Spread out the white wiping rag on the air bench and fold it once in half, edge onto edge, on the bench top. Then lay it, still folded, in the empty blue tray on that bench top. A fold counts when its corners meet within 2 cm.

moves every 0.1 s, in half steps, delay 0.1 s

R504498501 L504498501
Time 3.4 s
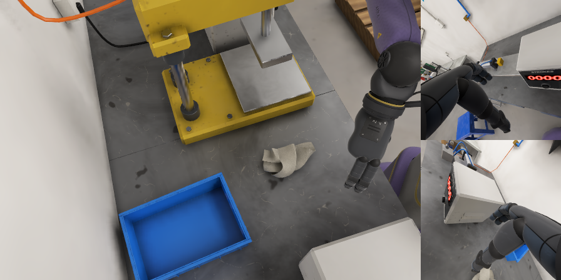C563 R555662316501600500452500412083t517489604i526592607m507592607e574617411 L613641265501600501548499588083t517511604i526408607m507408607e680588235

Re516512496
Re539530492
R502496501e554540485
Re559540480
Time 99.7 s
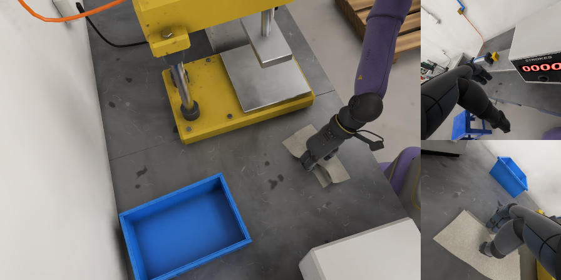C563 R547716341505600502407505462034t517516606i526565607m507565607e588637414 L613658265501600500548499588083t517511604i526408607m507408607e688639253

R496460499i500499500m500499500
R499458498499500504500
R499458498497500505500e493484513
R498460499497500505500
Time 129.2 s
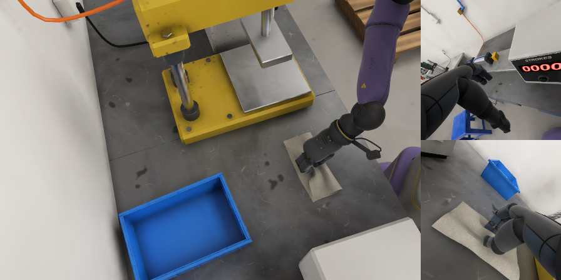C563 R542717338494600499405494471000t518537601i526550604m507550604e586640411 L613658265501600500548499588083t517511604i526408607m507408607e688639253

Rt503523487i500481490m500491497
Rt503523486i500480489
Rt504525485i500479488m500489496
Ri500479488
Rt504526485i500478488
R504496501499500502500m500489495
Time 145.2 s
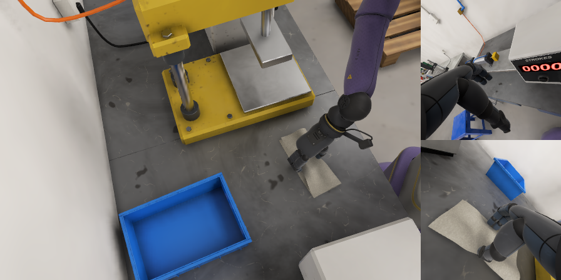C563 R540717342501600500409501459046t517510605i526572606m507572606e581635414 L613658265501600500548499588083t517511604i526408607m507408607e688639253

Rt504540487i500471491m500484497
R503504503501502498500t504535486i500472490m500484497
Rt502519492i500481493m500491498
R503500503501500498500t501509497i500486496m500495500
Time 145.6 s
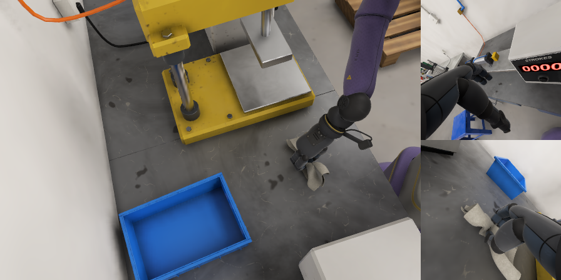C563 R540717342502600500408502460001t519539599i526555603m507555603e581635414 L613658265501600500548499588083t517511604i526408607m507408607e688639253

R503500503t500502500i500491498m500498501
Rt499492504i500498501m500501502
R503502503503500497500t498485505i500504502m500504502
Rt498487505i500502502m500502502
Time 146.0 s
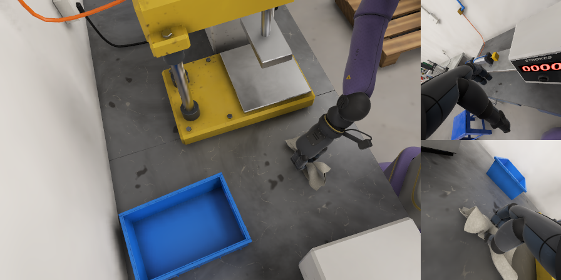C563 R540717342503600501409503460007t518532603i526554605m507554605e580634414 L613658265501600500548499588083t517511604i526408607m507408607e688639253

Rt498490503i500502502m500502502
Rt499499501i500499502m500499502
Rt501515496i500494498m500498500
Rt504530488i500485493m500493497
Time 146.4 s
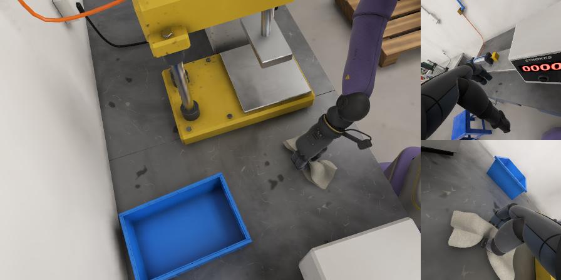C563 R540717342503600501409503460010t516527605i526553606m507553606e579634414 L613658265501600500548499588083t517511604i526408607m507408607e688639253

Rt505535482i500480489m500490495
R503504503501500498500t503525488i500484492m500493497
Rt504527484i500481489m500491496
Rt504529483i500479489m500490496
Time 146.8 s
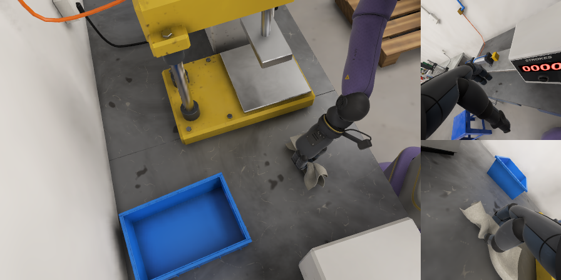C563 R540717342504600501409504459000t518536603i526551605m507551605e579634413 L613658265501600500548499588083t517511604i526408607m507408607e688639253

Rt504529482i500478488m500489496
hold
R503498505t504529483
R505488505499502502500t504528484i500479489e498494508
R503476503498502506500t504526486i500481490m500490496
R504470501497500505500t503524487
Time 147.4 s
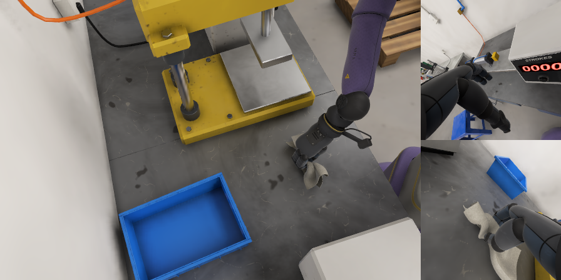C563 R540715342503600501408503460000t518536603i526551605m507551605e579633415 L613659265501600500548499588083t517511604i526408607m507408607e688639253

R504474501497500503500t503522489i500483492m500491497
Rt502520491i500485493m500492497
R502494501499500502500t502518492i500486493m500493497
R502498501t501516494i500488495m500494498
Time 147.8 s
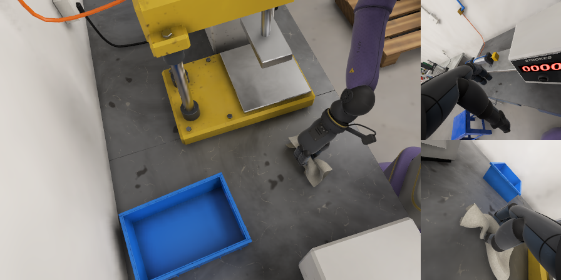C563 R540712342500600500408500460000t518535604i526551606m507551606e580632416 L613658265501600500548499588083t517511604i526408607m507408607e688639253

Rt501512495i500490496m500495498
Rt501510497i500492497m500496499
Rt500508497i500493497m500497499
Rt500506498i500495498
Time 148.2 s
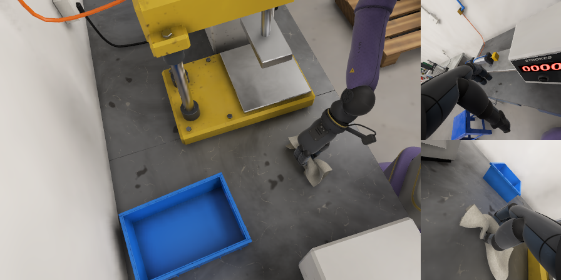C563 R540712342500600500408500460000t518535605i526551606m507551606e580632416 L613658265501600500548499588083t517511604i526408607m507408607e688639253

Rt500504498m500498499
Rt500502500i500497499
Rt500502500m500499500
Rt500503499
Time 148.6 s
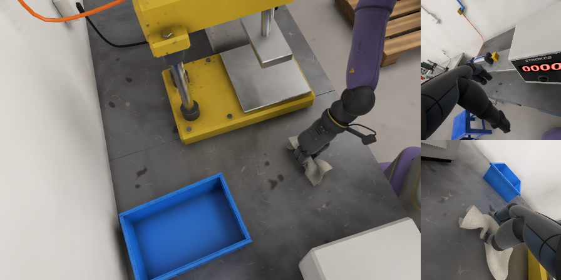C563 R540712342500600500408500460000t517534605i526551606m507551606e580632416 L613658265501600500548499588083t517511604i526408607m507408607e688639253

Rt500502499
Rt500501500i500498500
hold
R499478498500504500500t499500500i500499500
R491448496500508500500t500501500
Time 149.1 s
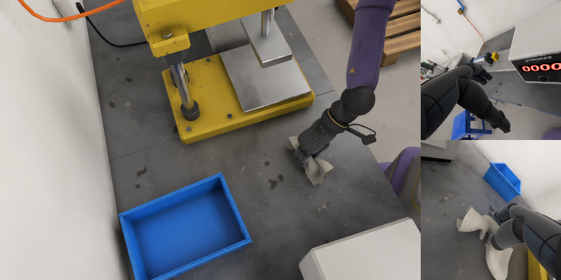C563 R540711342500600500408500460001t517534605i526550607m507550607e580632416 L613658265501600500548499588083t517511604i526408607m507408607e688639253

R487430493500510500500
R486426492502512501500
R478428488502516501500e474486497
R469428486500522500500e470492488
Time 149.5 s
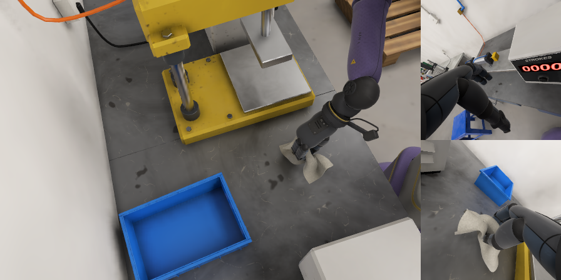C563 R537697341500600500405500468001t517534606i526550607m507550607e575628418 L613658265501600500548499588083t517511604i526408607m507408607e688639253

R456430480500528500500e467506477
R445434475500532500500e462518463
R437436473499534502500
R433436472499536502500
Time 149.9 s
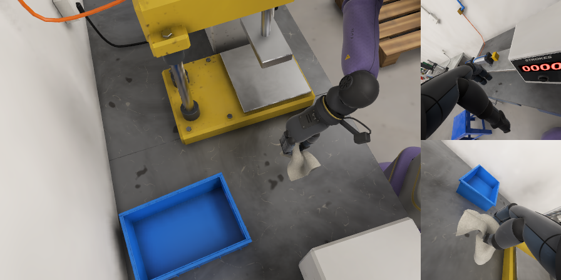C563 R526683336500600500401500490001t517534606i526550607m507550607e568631410 L613659265501600500548499588083t517511604i526408607m507408607e688639253

R433436470500536500500
R434438468500536500500t500500499
R434442466499536502500
R435446464499534502500e446500422
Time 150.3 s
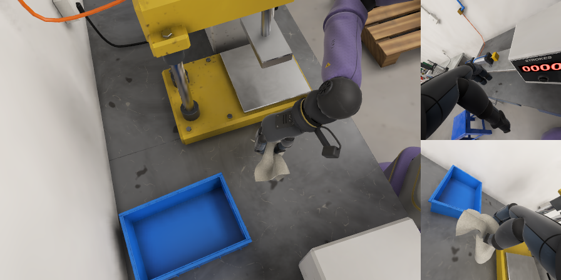C563 R510670329500600500401500517001t517534605i526550606m507550606e557634395 L613658265501600500548499588083t517511604i526408607m507408607e688639253

R434448460499532502500
R433450455498532501500t500500501
R436454452497532503500
R435454450497532503500
